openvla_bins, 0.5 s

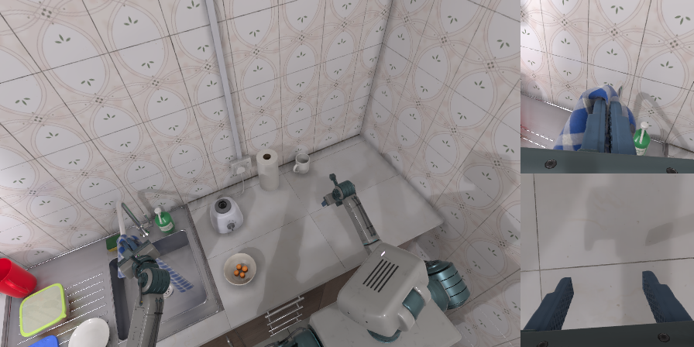R 354 139 1520, -8 32 94, 91 -36 21, 70. L -435 230 991, -65 -36 67, 72 -58 39, 4. Camera 2236, -8 -63 -77

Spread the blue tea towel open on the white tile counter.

128 128 128 128 128 128 162 137 70 84 144 124 147 0
